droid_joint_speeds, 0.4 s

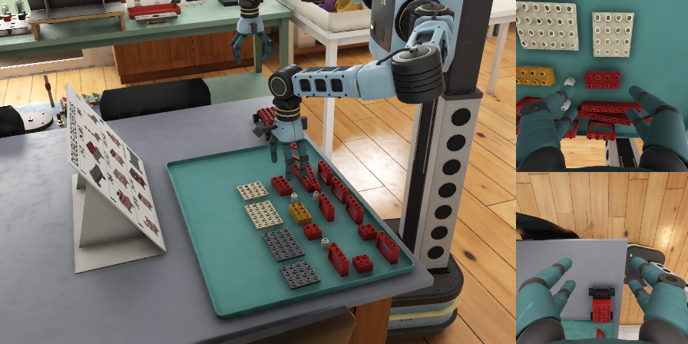R joints 65 61 -60 107 -99 101 30, 459 -281 921, 0 0 -100, -98 -21 0, 80, tips 19 -48 131, 19 48 131, -19 48 131, -19 -48 131. L joints 88 70 -104 115 -97 76 -29, 417 294 835, 0 0 -100, 27 -96 0, 73, tips 19 44 131, 19 -45 132, -19 -45 131, -19 45 131. Torso joints 652. Base. Camera 574 1417 1510, -6 -85 -52, -100 9 -3

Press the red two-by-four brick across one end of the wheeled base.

[0.00, 0.00, 0.00, 0.00, 0.00, 0.00, 0.00, 0.28, 0.000, 0.000, 0.000, 0.000, 0.000, 0.000, 0.000, 0.000, 0.000, 0.000, 0.000, 0.000, -0.01, -0.01, 0.00, 0.00, 0.00, 0.00, 0.01, 0.34, 0.000, 0.000, 0.000, 0.000, 0.000, 0.000, 0.000, 0.000, 0.000, 0.000, 0.000, 0.000, 0.000, 0.000, 0.000, 0.000]
